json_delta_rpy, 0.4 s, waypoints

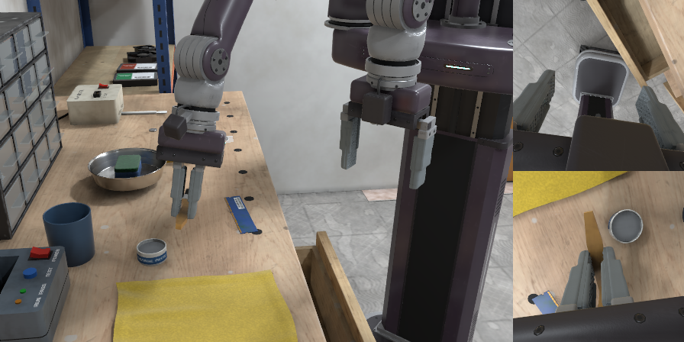R 620 -155 952, 28 4 -96, 58 -80 13, 13. L 468 87 1034, 0 0 -100, 0 -100 0, 94. Camera 1122 378 1343, -72 -56 -41, -62 79 0

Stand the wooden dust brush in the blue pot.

{"right": {"position": {"x": 21.2, "y": -14.1, "z": 52.6}, "rotation": {"roll": 8.9, "pitch": -20.4, "yaw": -15.5}, "grip": 0.00}, "left": {"position": {"x": 0.2, "y": -0.1, "z": 0.0}, "rotation": {"roll": 0.0, "pitch": -0.1, "yaw": 0.0}}}
